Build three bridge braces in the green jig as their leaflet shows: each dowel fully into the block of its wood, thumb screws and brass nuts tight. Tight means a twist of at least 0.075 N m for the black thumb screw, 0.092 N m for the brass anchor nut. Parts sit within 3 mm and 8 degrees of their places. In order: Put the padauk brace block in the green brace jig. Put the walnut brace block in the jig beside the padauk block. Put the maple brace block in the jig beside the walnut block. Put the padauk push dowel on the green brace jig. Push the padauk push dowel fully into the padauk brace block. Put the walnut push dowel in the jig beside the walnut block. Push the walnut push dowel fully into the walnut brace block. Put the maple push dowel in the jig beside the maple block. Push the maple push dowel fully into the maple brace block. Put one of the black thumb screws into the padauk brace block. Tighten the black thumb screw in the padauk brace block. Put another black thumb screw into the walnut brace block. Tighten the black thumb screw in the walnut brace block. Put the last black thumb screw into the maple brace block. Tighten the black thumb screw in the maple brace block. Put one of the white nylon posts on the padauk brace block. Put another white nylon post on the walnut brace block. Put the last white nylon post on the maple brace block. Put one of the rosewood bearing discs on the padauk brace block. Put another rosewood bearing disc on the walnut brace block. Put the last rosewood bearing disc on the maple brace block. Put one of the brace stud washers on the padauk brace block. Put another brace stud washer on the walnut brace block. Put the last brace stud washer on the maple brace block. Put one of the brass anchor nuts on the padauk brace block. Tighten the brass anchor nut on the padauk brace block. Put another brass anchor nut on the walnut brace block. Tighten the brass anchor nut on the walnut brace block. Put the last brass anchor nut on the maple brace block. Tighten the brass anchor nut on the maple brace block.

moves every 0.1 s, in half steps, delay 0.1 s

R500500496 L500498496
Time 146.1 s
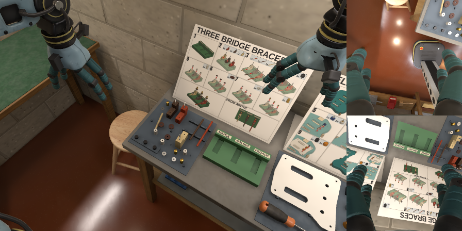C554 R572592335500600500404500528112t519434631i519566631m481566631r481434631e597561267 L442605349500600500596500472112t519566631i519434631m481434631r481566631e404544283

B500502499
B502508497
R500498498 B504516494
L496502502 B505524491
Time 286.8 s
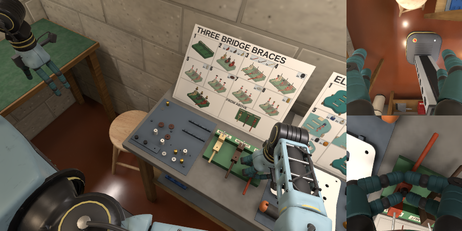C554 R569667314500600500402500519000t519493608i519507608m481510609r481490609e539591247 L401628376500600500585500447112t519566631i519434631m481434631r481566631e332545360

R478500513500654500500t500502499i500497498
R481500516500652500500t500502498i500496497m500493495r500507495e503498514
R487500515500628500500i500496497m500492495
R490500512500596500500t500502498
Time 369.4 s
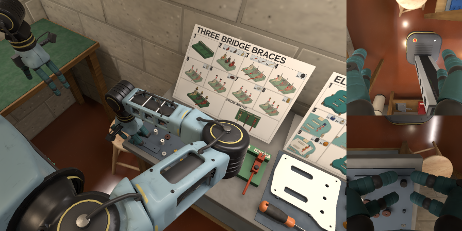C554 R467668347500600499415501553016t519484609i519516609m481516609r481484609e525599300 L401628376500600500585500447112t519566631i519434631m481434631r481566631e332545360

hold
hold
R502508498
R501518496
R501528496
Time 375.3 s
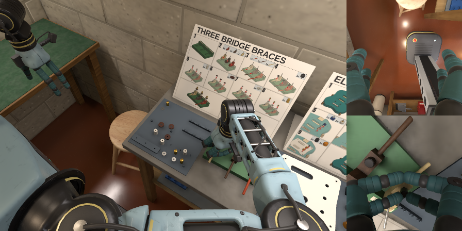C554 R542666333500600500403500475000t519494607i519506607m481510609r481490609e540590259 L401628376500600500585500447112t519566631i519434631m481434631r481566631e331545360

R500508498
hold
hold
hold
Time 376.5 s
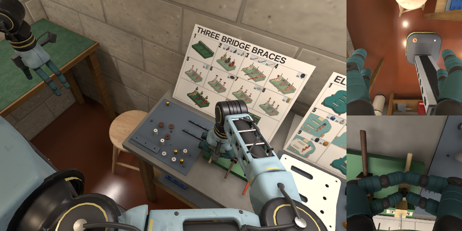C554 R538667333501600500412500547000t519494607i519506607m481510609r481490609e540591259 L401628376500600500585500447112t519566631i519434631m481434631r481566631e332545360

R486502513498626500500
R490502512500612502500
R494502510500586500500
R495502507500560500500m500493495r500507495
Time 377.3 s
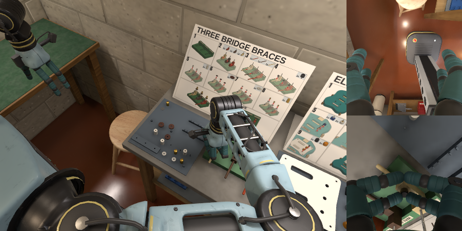C554 R536667336501600499482501598000t519492608i519507607m481510609r481490609e540593263 L401628376500600500585500447112t519566631i519434631m481434631r481566631e332545360

hold
R500500498500498502500m500503501
R499498496500486500500t500499500
R499496494500466500500e501490496
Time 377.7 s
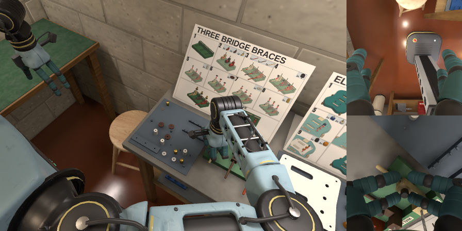C554 R536668336500600499481501598008t519488609i519512609m481513609r481487609e540593263 L401628376500600500585500447112t519566631i519434631m481434631r481566631e332545360

R503496487500426500500m500499500
R506496482500388500500m500499500
R512498481500362500500
R517498482500350500500
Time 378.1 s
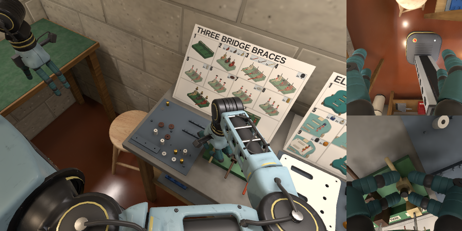C554 R537667335501600500441501581009t519487609i519513609m481513609r481487609e540592261 L401628376500600500585500447112t519566631i519434631m481434631r481566631e332545360

R520500488500344500500e501494494
R523498491500348500500t500505500i500495500m500495500r500505500e501492494
R520498496500372500500
R514498497500406500500t500505500i500495500m500495500r500505500
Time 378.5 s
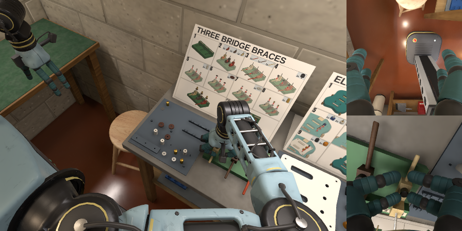C554 R540667333500600500400500509005t519490610i519511609m481511609r481489609e540591259 L401628376500600500585500447112t519566631i519434631m481434631r481566631e332545360

R506500499500458500500t500505500i500495500m500501500r500499500
R498500498500506498500t500501499i500499499m500498498r500502498
R489502498500564498500t500501497i500497497m500495496r500505496
R482500500500608500500m500495497r500505497
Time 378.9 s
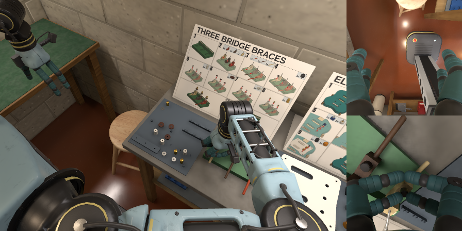C554 R541667333500600500401500487000t519493609i519507609m481510609r481490609e540591259 L401628376500600500585500447112t519566631i519434631m481434631r481566631e332545360

R478500503500638500500m500495497e500498510
R477500507500650500500t500502499m500494496r500506496
R478500513500654500500i500497498
R483500516500652500500m500493496r500507496
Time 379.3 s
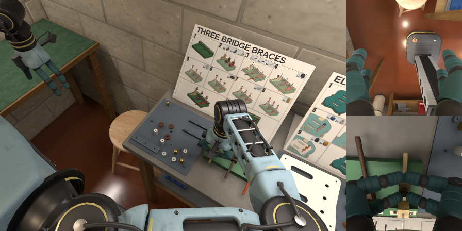C554 R538667334501600500419501558000t519493608i519506608m481510609r481490609e540591260 L401628376500600500585500447112t519566631i519434631m481434631r481566631e332545360

R487500515500628500500t500503498i500496497m500492495r500508495
R492500512500596500500
R495500507500558502500
hold
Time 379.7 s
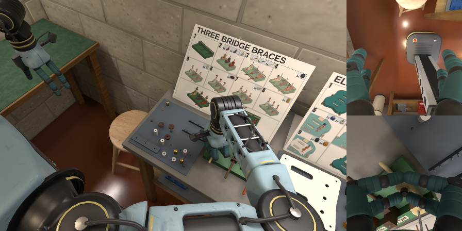C554 R536667336501600499474501597000t519494607i519506607m481510609r481490609e540592262 L401628376500600500585500447112t519566631i519434631m481434631r481566631e332545360

Rt500502499
hold
hold
hold
R499500496500486500500t500501499i500497498m500493496r500507496
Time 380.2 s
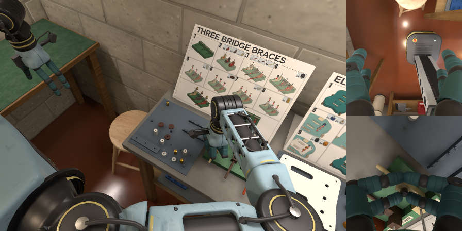C554 R536667336500600499482501598000t519494608i519506607m481510609r481490609e540592263 L401628376500600500585500447112t519566631i519434631m481434631r481566631e332545360

R500500492500466500500t500498500i500501499m500497497r500503497
R503500487502426500500t500495501i500505501m500501499r500499499e501494494
R508500482502388500500t500494502i500506502m500503500r500498500e501492487
R512500481500362500500t500496501r500497500e501494485
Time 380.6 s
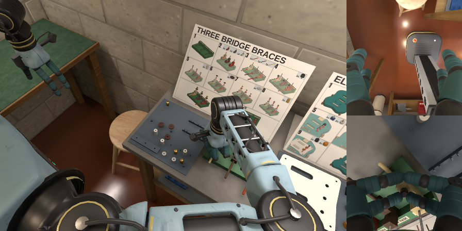C554 R536667336500600499465501594000t519492608i519507607m481510609r481490609e540592262 L401628376500600500585500447112t519566631i519434631m481434631r481566631e332545360

R517498482500350500500i500503501e501494485
R520498488500346500500r500499500e500494492
R523498491500348500500t500505500i500495500m500495500r500505500
R520498496500372498500i500495500r500505500
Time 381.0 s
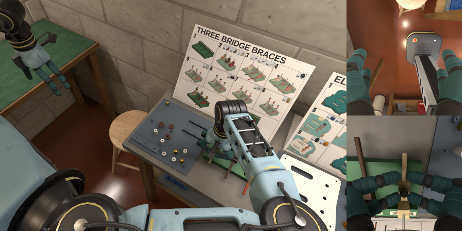C554 R539667333500600500408500539008t519488609i519512609m481512609r481487609e540591259 L401628376500600500585500447112t519566631i519434631m481434631r481566631e332545360

R514500497500406498500t500505500i500495500m500495500r500505500
R506500499500456500500t500505500i500495500m500501500r500499500
R498500498500506500500t500500499i500499499m500497498r500503498
R489502498500564500500t500501498i500498497m500495496r500505496
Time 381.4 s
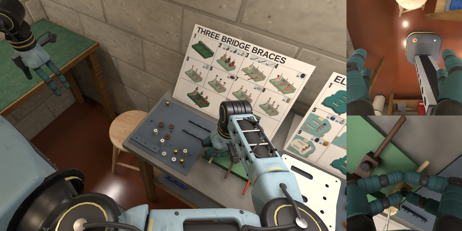C554 R541667333500600500402500481000t519493609i519507609m481510610r481490610e540591259 L401628376500600500585500447112t519566631i519434631m481434631r481566631e332544360

R482500500500610500500i500498497r500505497
R478500503500638500500e500500510
R477500507500650500500i500497498m500494496r500506496e501496512
R478500513500654500500t500502499
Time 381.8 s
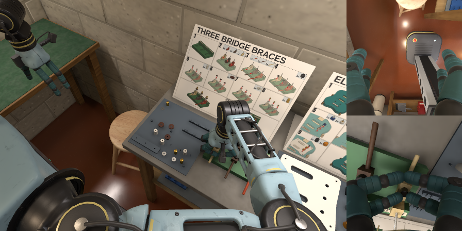C554 R539667333500600500404500529000t519493608i519507608m481510609r481490609e540591259 L401628376500600500585500447112t519566631i519434631m481434631r481566631e332545360

R483500516500652500500t500502498i500496497m500493495r500507495
R487500515500628500500
R492500512500594500500i500496497
R497500505500542500500t500500499i500499498m500495496r500505496
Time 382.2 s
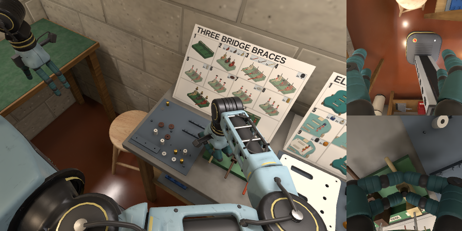C554 R536667335501600500458501591000t519494607i519506607m481510609r481490609e540592262 L401628376500600500585500447112t519566631i519434631m481434631r481566631e332545360

R499500496500494500500t500496501i500503501m500499499r500501499
R504500489500436502500t500494502i500506502m500502500r500498500
R506500482500392502500i500506502m500503500r500497500
R512500481500362500500m500503500e501492485
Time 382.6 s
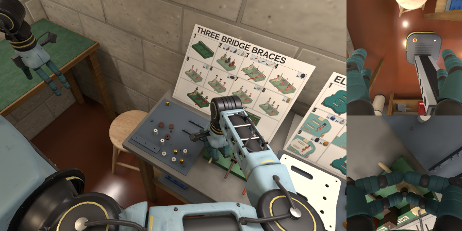C554 R536667336501600499464501593002t519490608i519508608m481510609r481490609e540592262 L401628376500600500585500447112t519566631i519434631m481434631r481566631e331545360

R517498482500350500500e501490485
R520498488500346500500e501492494
R523500491500350500500t500505500i500495500m500495500r500505500e500496492
R520500496500372500500e500500500
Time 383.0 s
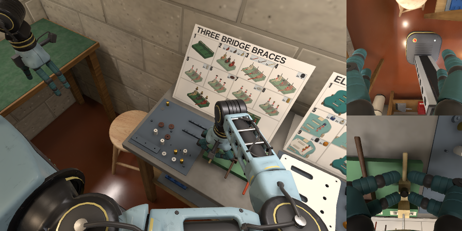C554 R539667333500600500408500539009t519488609i519512609m481513609r481487609e540591259 L401628376500600500585500447112t519566631i519434631m481434631r481566631e332545360

R514498497500406500500t500505500i500495500m500495500r500505500e500498500
R506498499500456500500t500505500i500495500m500501500r500500499
R498500498500506500500t500501499i500499499m500498498r500503498
R489500498500564498500t500501498i500497497m500495497r500505497
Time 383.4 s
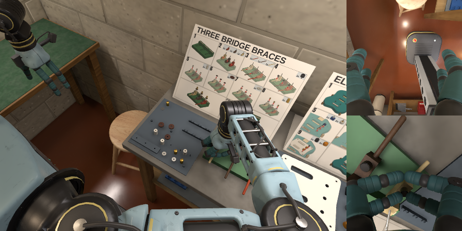C554 R541667333500600500402500482000t519493609i519507609m481510610r481490610e540591259 L401628376500600500585500447112t519566631i519434631m481434631r481566631e332544360

R482500500500608498500m500495497
R476500503500638500500t500501498r500505497
R475500507500650500500i500497497m500494496r500505496e500500510
R478500513500654500500t500502499r500506496
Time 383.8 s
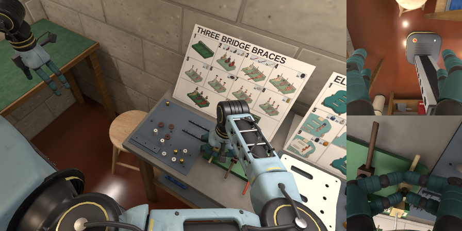C554 R539667333501600500404501529000t519493608i519506608m481510609r481490609e540591259 L401628376500600500585500447112t519566631i519434631m481434631r481566631e332544360

R483500516500652500500t500502498i500496497m500493495r500507495
R487500515500628500500t500503498
R492500512500596500500
R495500507500558500500
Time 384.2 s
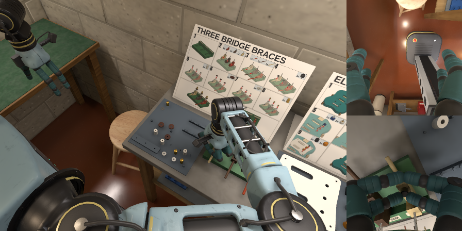C554 R536667335501600499458501591000t519494607i519506607m481510609r481490609e540592262 L401628376500600500585500447112t519566631i519434631m481434631r481566631e332545360

Rt500502499
hold
hold
hold
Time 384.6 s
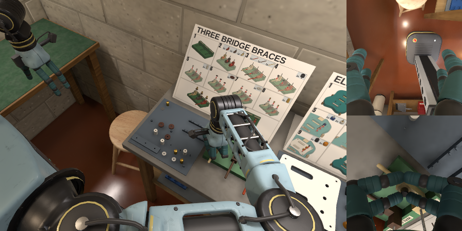C554 R536667336501600499482501598000t519494608i519506607m481510609r481490609e540592263 L401628376500600500585500447112t519566631i519434631m481434631r481566631e332545360

hold
R499500496502486500500t500501499i500497498
R500500492502466500500t500498500i500501499m500497497r500503497
R503500487500426500500t500495501i500505501m500501499r500499499e501494494
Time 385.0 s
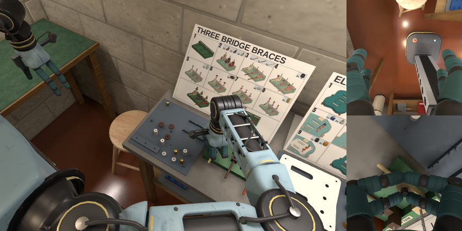C554 R536667336501600499478501598000t519494608i519506607m481510609r481490609e540592263 L401628376500600500585500447112t519566631i519434631m481434631r481566631e332545360

R508500482500388500500t500494502i500506502m500502500r500497500e501490487
R514500481500360500500t500496501i500505502m500503500
R519498482500350500500
R520498488500346500500m500501500
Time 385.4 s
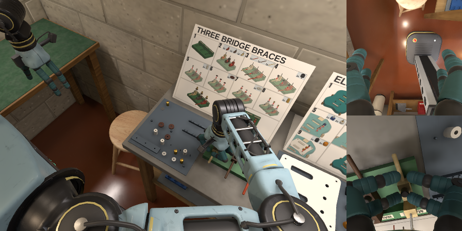C554 R537667334501600500426500567007t519488609i519511609m481512609r481488609e540591260 L401628376500600500585500447112t519566631i519434631m481434631r481566631e332544360

R521498491500350500500t500505500i500495500m500495500r500505500
R518498496500372500500i500495500m500495500
R514498499500406500500t500505500i500495500m500495500r500505500
R506500499500456498500t500503500i500497500m500499500r500501500e501492504
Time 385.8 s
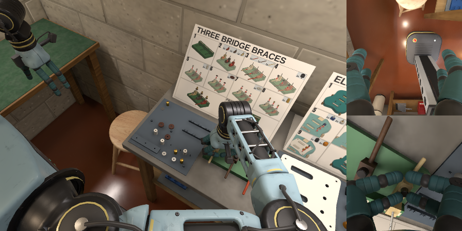C554 R541667333500600500400500493000t519492609i519508609m481510609r481490610e540591259 L401628376500600500585500447112t519566631i519434631m481434631r481566631e332544360

R498500498500506498500t500500499i500498499m500497498r500503498
R489502498500562498500t500501498i500497497m500496496r500504496
R482500500500608500500
R478500503500638500500
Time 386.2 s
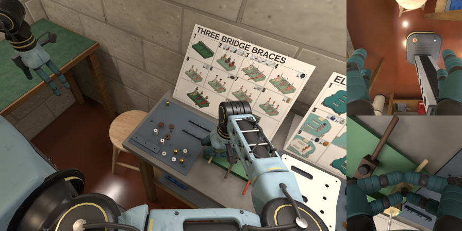C554 R540667333501600500400501500000t519493608i519506608m481510609r481490609e540591259 L401628376500600500585500447112t519566631i519434631m481434631r481566631e332545360

R477500507500650500500i500498498m500495497r500505497
R478500513500656500500t500502499i500497498m500494496r500506496e499504516
R483500516500652500500i500497498e500500518
R487500515500628502500t500502498i500496497m500493495r500507495
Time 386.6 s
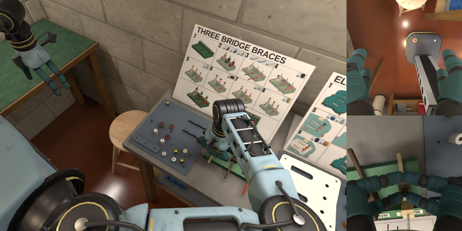C554 R537667334501600500433501575000t519493608i519506608m481510609r481490609e540592260 L401628376500600500585500447112t519566631i519434631m481434631r481566631e332545360

R492500512500594502500
R497500505500544502500t500500499i500499498m500495496r500505496
R500500498500494500500t500497501i500503501m500499499r500500499
R504500489500436500500t500494502i500507502m500502500r500497500
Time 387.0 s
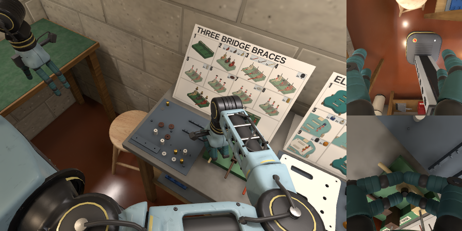C554 R536667336500600499476501597000t519493607i519506607m481510609r481490609e540592263 L401628376500600500585500447112t519566631i519434631m481434631r481566631e331545360

R506500482500390500500
R512498481500362500500m500503501e501492485
R517498482500350500500
R520498488500346500500m500501500
